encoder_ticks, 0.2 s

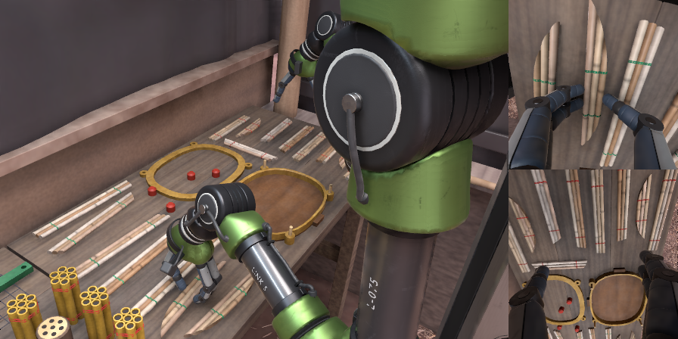R joints 49 15 118 27 -100 149, 418 -540 164, 0 0 -100, -99 10 0, 126, tips 0 -75 146, 12 74 147, -12 74 147. L joints -30 -15 123 -18 -73 -154, 393 79 17, 0 1 -100, 100 -5 0, 26, tips 0 22 144, 12 -21 146, -12 -21 146. Torso joints 597. Base. Camera 52 601 675, 34 -78 -53, -90 -43 5
2611,2214,3387,2352,910,3742,126,0,-75,146,12,74,147,-12,74,147,1710,1881,3451,1845,1220,302,26,0,22,144,12,-21,146,-12,-21,146,597,0,0,2048

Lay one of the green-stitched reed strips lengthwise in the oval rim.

2611,2214,3388,2352,910,3742,126,0,-75,146,12,74,147,-12,74,147,1707,1887,3471,1846,1196,296,11,0,19,143,12,-18,145,-12,-18,145,597,0,0,2048
